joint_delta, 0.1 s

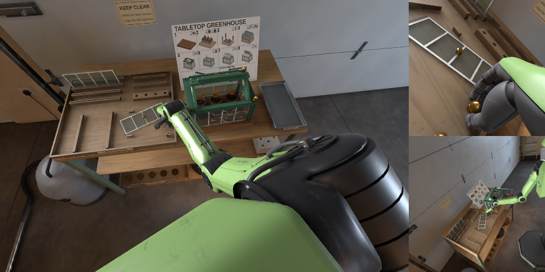R joints 22 -2 67 -52 -3, 608 -135 24, 0 0 -100, 100 5 0, 21, tips 15 29 125, 23 65 126, 6 65 125, -10 40 63. Torso joints 778. Base. Camera 106 -34 755, 42 -25 -87, -52 -85 0

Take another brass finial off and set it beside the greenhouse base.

R496499541463500501t500501500i500501500m500500500r500500502 B500500500
